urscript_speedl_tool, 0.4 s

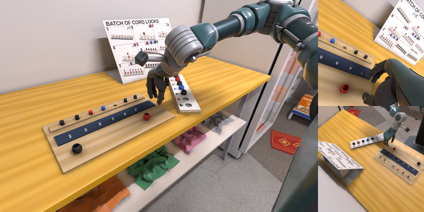R 3 290 511, 0 100 0, -45 0 89, 30, tips 15 24 124, 23 69 125, 6 69 125, -10 40 66, -21 39 60. Base. Camera 367, 2 53 84, 100 -4 0

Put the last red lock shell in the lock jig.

speedl(in_tool([0.090, -0.035, 0.062, 0.00, 0.01, -0.43]), a=5)
rq_move(176)
set_thumb([0.000, 0.000, 0.000])
set_index([0.000, 0.000, 0.000])
set_middle([0.000, 0.000, 0.000])
set_ring([0.000, 0.000, 0.000])
set_little([0.000, 0.000, 0.000])
set_base([0.000, 0.000, 0.000])
